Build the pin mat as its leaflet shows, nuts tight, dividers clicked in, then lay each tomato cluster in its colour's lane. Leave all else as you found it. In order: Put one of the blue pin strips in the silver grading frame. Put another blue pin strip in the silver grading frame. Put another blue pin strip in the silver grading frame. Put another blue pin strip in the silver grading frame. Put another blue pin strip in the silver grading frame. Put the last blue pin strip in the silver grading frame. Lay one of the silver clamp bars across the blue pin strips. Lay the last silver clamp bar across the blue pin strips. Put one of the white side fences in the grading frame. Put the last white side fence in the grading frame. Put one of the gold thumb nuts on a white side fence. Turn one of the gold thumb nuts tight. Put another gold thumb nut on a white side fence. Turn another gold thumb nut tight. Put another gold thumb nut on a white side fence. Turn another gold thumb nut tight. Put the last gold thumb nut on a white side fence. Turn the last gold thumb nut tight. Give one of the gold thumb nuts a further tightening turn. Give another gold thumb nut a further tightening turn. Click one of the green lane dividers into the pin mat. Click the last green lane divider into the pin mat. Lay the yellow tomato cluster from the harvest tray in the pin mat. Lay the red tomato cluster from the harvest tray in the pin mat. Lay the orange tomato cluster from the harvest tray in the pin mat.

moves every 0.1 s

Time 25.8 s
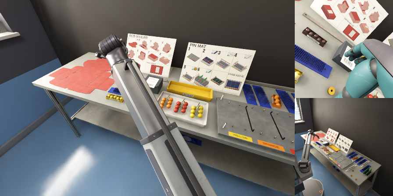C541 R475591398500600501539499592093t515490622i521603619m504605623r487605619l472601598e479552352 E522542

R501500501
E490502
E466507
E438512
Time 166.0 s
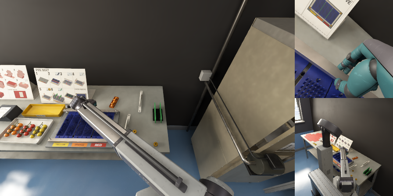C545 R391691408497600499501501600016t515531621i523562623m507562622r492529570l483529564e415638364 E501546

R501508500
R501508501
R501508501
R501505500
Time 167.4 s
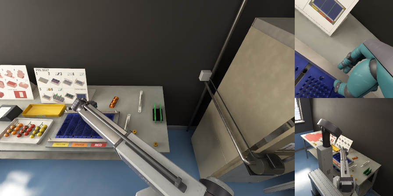C545 R391695408497600500501500600023t515527621i523566623m507565622r493529571l483529564e415642364 E501546

Rt500497500i500502500m500502500r499500500
Rt500499500m500501500r499501502l500501501
R501500501t500501501i501500500r499501503l500501502
Ri501501500m499501501l500503505
Rr499501503
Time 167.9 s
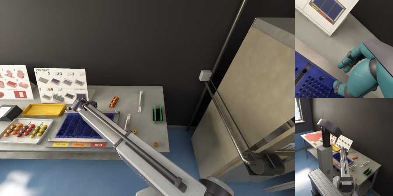C545 R391695408497600500501501600026t515526622i523567623m507567622r492530574l482530566e415642364 E501546

Rr499501503l500501503
Rt500501500r499501503l500501502
R501497501t500499500i500501500m500502500
R501487501t500497500i500504500m500504500
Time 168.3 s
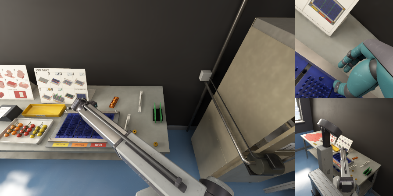C545 R391694408497600499501501600028t515526622i524568623m506569623r491531578l482531569e415642364 E501546

R502475501500499500500l501501501
R507467498500497500500
R513465495500493500500
R522475490500488500500l500501501
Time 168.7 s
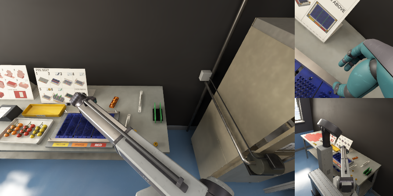C545 R393682407497600500495500600033t515523622i524572623m506572623r491531578l482532570e419630363 E501546

R529488487500484500500
R532496485500483500500
R532499485500482500500
R532500486500482500500
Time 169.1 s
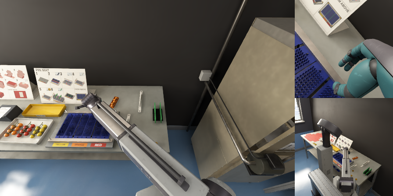C545 R406679400498600500470500595033t515523622i524572623m506572623r491532578l481532570e438628358 E501546

R532500486499482500500
R532501485499482500500
R533501485500482500500
R532500485500483500500
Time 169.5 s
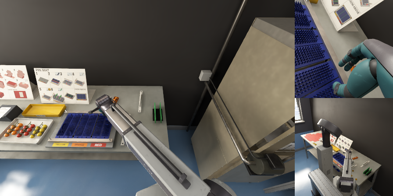C545 R422679392498600500442499582033t515523622i524572623m506572623r491532578l481532570e456628354 E501546

R532500486500483500500
R532500486500482500500
R533500485500482499500
R533500485499482499500
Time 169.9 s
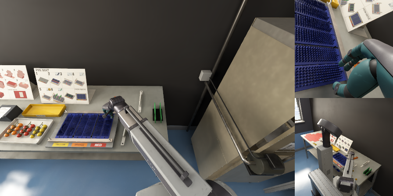C545 R436679385499600501423499563033t515523622i524572623m506572623r491532578l481532570e473628350 E501546

R532500486499482500500
R532500486500482500500
R532500485500482500500
R533500485499482500500
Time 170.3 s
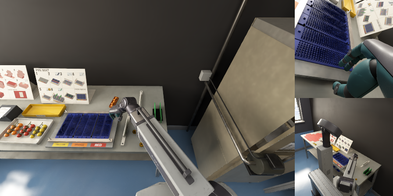C545 R449679378498600501408498540033t515523622i524572623m506572623r491532578l481532570e488628349 E501546

R533501486499482499500
R532501486499482499500
R531500487499483499500
R525500489499486500500
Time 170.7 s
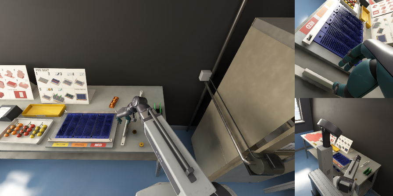C545 R461679372499600501402499518033t515523622i524572623m506572623r491532578l481532570e500628348 E501546

R517500493499490500500
R510500497
R504500500500499499500
hold
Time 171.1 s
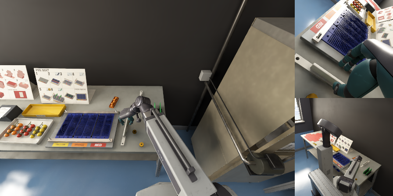C545 R466679370499600501400499509033t515523622i524572623m506572623r491532578l481532570e504628348 E501546

hold
hold
R497512505
R493525510499500500500
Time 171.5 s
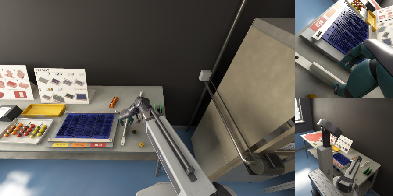C545 R465681371499600501400499509033t515523622i524572623m506572623r491532578l481532570e503630349 E501546

R491532512
R492533511
R495530507500500499500
R498525503
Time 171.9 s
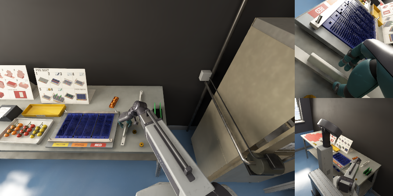C545 R461696375500600499400500509033t515523622i524572623m506572623r491532578l481532570e499641354 E501546

R500522501
R501519501
R501511501
hold
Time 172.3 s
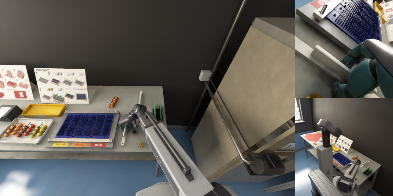C545 R461703375500600500400500509033t515523622i524572623m506572623r491532578l481532570e499647355 E501546

hold
Rt500504500i500495500m500496500
Rt500507500i500492500m500493500
Rt500511500m500489500
Rt500505500i500493500m500494500
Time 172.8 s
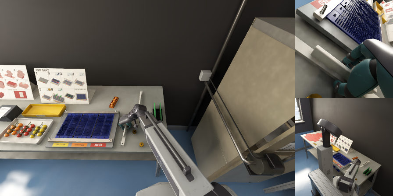C545 R461703375500600500400500509023t515528622i524565623m506565623r491532578l481532570e499647355 E501546

Rt500505500i500495499m500495500
Rt501507497i500495499m500496498l501500500
Rt503522491i498490497m500489495r500499496l501499497
Rt505534483i497484495m499484491l502499496
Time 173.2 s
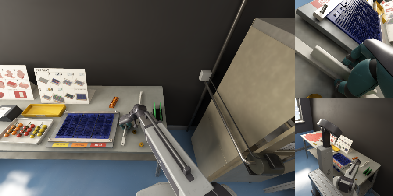C545 R461703375501600500400501509017t515530622i524562623m506562623r491531578l482532570e499647355 E501546

Rt505536481i497482494m499483491r500499496
Rt505535482r500499496l502500496
Rt505534483r500499496l502500496
Ri497481494r500499496
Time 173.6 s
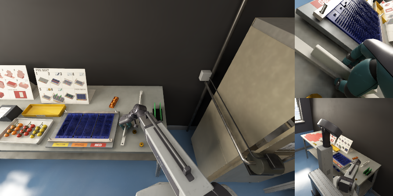C545 R461703375500600500400500509016t515531621i524562623m508562622r491530572l483531563e499647354 E501546

Rt504532484i497482494m498483492r500499496l501499496
Rl501498503
Rl501499503
Rl501499504
Ri498483495l502500504
Rr500500497
Rl501500505
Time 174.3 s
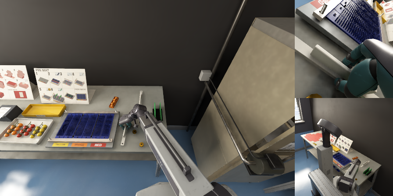C545 R461703375500600500400500509016t516531621i525562623m509562622r492529572l484529564e499647354 E501546

hold
hold
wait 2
R502491500
R502480500
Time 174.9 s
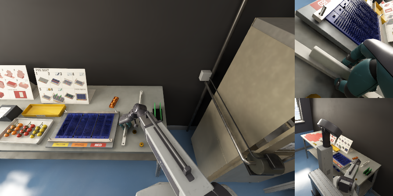C545 R461701375500600500400500509016t515531621i525562623m509562622r492529572l483528566e499646354 E501546

R501472501
R501469501
R500468501
R498469502
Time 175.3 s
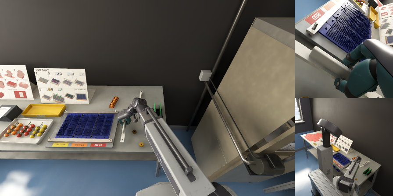C545 R461687375500600500400500509016t515531621i525562623m509562623r492529572l483528566e499635354 E501546

R489472502499499500500
R479477503499498500500
R467486504500497500500
R460495505500496501500
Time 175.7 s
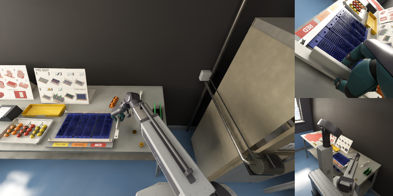C545 R449679376501600500400501505016t515531621i525562623m509562623r492529572l483528566e491627356 E501546

R463502504499496501500
R472506503
R486511502500499500500
R496513501
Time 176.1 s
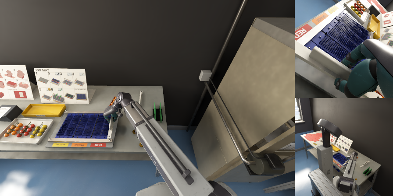C545 R439683377501600499400501502016t515531621i525562623m509562623r492529572l483528566e480630360 E501546

R500509501
hold
hold
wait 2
R502501501500502501500
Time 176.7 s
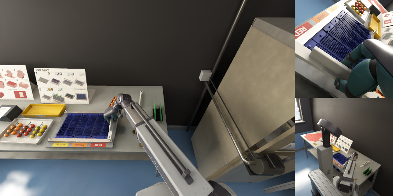C545 R439684377501600499400501502016t515531621i525562623m509562623r492529572l483528566e479632360 E501546

R503503502500503502500
R503503502500503502500
R502502501500503502500
hold
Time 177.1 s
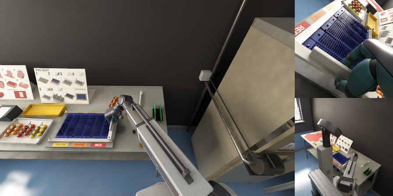C545 R439686378498600499400498507016t515531621i525562623m509562623r492529572l483528566e481634359 E501546

hold
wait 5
R500501501499501500500
R500502501
R500502501
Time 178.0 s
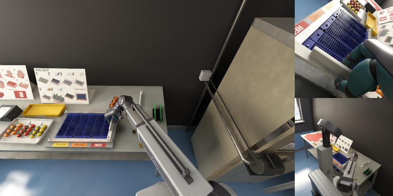C545 R439686378498600498400498508016t515531621i525562623m509562623r492529572l483528566e481634359 E501546

R500502501
R500502500
R500502500
R501501501
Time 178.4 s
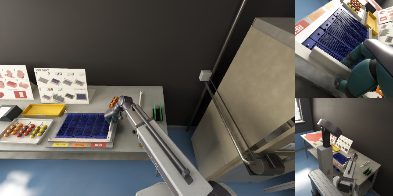C545 R439687378498600498400498508016t515531621i525562623m509562623r492529572l483528566e481635359 E501546

R502501501
R501501501
R500501501
R500502500
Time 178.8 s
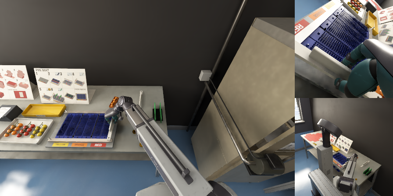C545 R439688378498600498400498508016t515531621i525562623m509562623r492529572l483528566e481636359 E501546

R502503500
hold
hold
hold
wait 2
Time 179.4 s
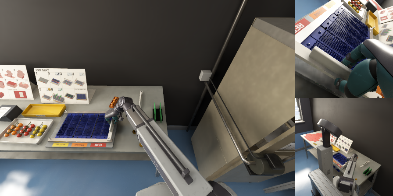C545 R439689378498600498400498508016t515531621i525562623m509562623r492529572l483528566e481636359 E501546

R501503501
R501507501
R501509501
R501508501
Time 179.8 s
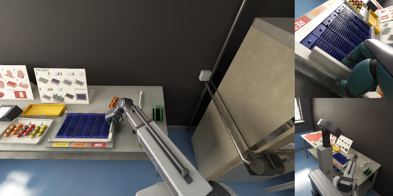C545 R439692378498600498400498508016t515531621i525562623m509562623r492529572l483528566e481639359 E501546

R501505500
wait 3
Rt502517494i498492498m498491497r500500498l500500502
R502500501t500501500i500501500m500501500r500499500l501500500
R503500501t500499500r500500501l501500500
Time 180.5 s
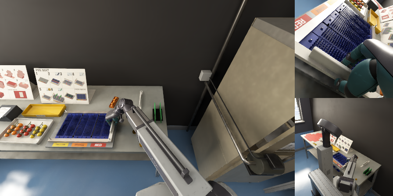C545 R439693378498600498400498508017t515530622i525562623m509563623r492529572l482528566e481640359 E501546

Rr500500501l501500500
Rt500499500i500499500m500500499r500501500
Rt500499500i499500500m500501500r500500499
Rt500495499i500504500m500504499l500501500
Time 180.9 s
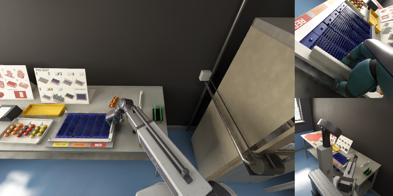C545 R439693378498600498400498508020t515529622i525564623m509565623r492530572l482528566e481640359 E501546

Rt500496500i499507500m499506500r499501502l500502502
R501498501t500499500i499505500m499505500r499501503
R501487501t500498501i498508500m499508501
R501475502t500497500i498509499m498509500r500501503l501501501
